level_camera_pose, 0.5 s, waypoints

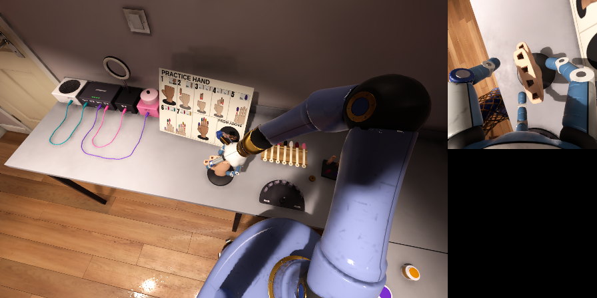R -16 701 352, -54 84 6, 77 45 45, 85, tips 0 -50 147, 45 26 146, -43 25 147. Base. Head 33 59. Camera 825, 0 86 51, 100 0 0
R496675338446584506577545545085t500500500i500500500m500500500 B500500500 E500500

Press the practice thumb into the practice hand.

R496664338446584507577545545083i498499500m501500500
